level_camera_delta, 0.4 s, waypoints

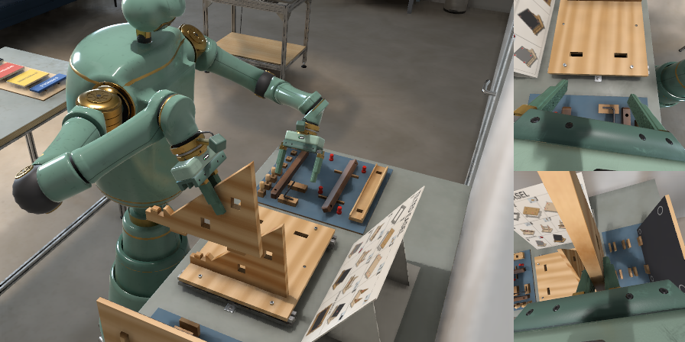R -54 660 841, 46 86 -22, -43 0 -91, 15. L 136 903 1307, -24 79 -56, -82 15 55, 110. Base. Camera 1037, 1 56 83, 100 -2 0

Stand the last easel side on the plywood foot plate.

R560490636500500500485 L501500500500500500500 B500500500
